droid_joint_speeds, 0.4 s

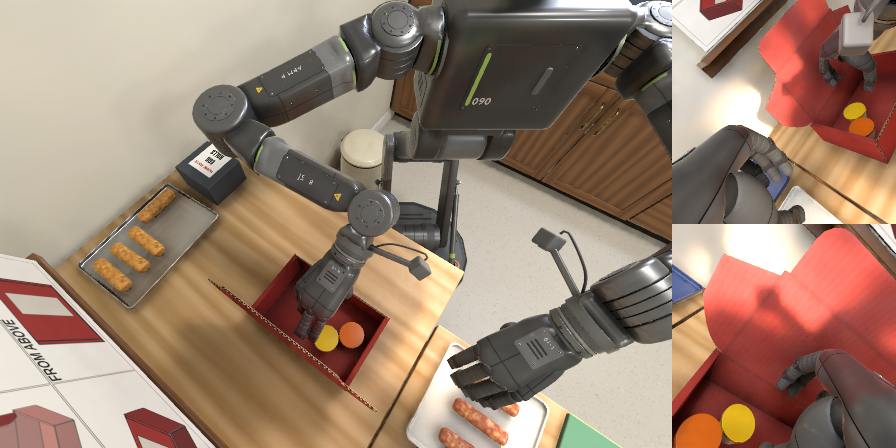R joints 70 65 -78 124 28 -95 95, 464 -345 972, 17 -15 -97, 77 -60 23, 56, tips 15 11 125, 24 82 126, 6 82 125, -10 41 66, -22 39 60. L joints 82 12 -75 77 79 -53 -1, 535 -121 1034, 7 -16 -98, -42 89 -17, 32, tips 15 -23 124, 21 -70 125, 4 -71 125, -12 -71 122, -28 -73 110. Torso joints 322. Base. Camera 581 -317 1539, -48 -1 -88, -1 100 -1

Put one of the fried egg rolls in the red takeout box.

[0.05, 0.52, 0.09, 0.14, 0.44, -0.33, 0.47, 0.42, 0.000, 0.000, 0.000, 0.000, 0.000, 0.000, 0.000, 0.000, 0.000, 0.000, 0.000, 0.000, 0.000, 0.000, 0.000, 0.01, 0.00, 0.00, 0.00, 0.01, -0.01, 0.00, 0.66, 0.000, 0.000, 0.000, 0.000, 0.000, 0.000, 0.000, 0.000, 0.000, 0.000, 0.000, 0.000, 0.000, 0.000, 0.000, -0.004, 0.000, 0.000, 0.000]
